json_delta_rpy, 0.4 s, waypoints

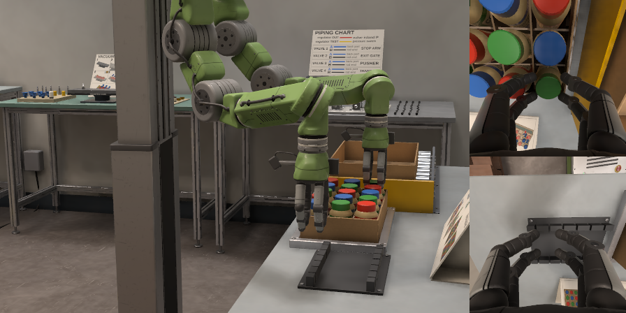R 364 -441 62, 0 -1 -100, 9 100 -1, 24, tips 19 -20 146, 18 20 146, -18 20 146, -18 -20 147. L 499 44 42, 0 0 -100, 10 99 0, 37, tips 20 27 146, 18 -26 147, -18 -25 147, -18 26 146. Base. Camera 454 -1881 474, -17 97 -19, 99 17 -1

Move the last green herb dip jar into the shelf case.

{"right": {"position": {"x": -0.5, "y": -0.1, "z": 0.2}, "rotation": {"roll": -0.1, "pitch": 0.0, "yaw": 0.0}, "thumb": {"thumb_x": 0.0, "thumb_y": 0.4, "thumb_z": -0.3}, "index": {"index_x": 0.0, "index_y": 0.2, "index_z": 0.0}, "middle": {"middle_x": 0.0, "middle_y": 0.2, "middle_z": 0.0}, "ring": {"ring_x": 0.0, "ring_y": -0.2, "ring_z": -0.8}}, "left": {"position": {"x": -57.1, "y": 5.3, "z": 52.3}, "grip": 0.35, "thumb": {"thumb_x": -1.4, "thumb_y": 3.1, "thumb_z": 0.0}, "index": {"index_x": 0.0, "index_y": -4.2, "index_z": 0.0}, "middle": {"middle_x": 0.0, "middle_y": -5.3, "middle_z": -0.2}, "ring": {"ring_x": 0.0, "ring_y": 3.7, "ring_z": 0.0}}}
